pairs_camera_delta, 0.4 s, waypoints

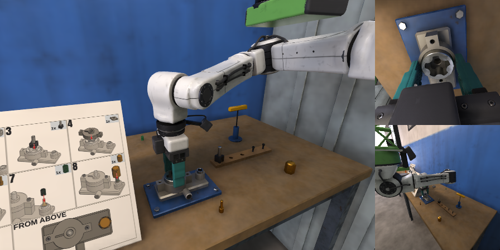R -36 130 486, 2 93 37, -41 -33 85, 58. Base. Camera 364, -2 -93 -37

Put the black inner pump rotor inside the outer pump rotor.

position x=+1 y=-9 z=-2 grip=+8 | base forward=+0 left=+0 turn_left=+0.0
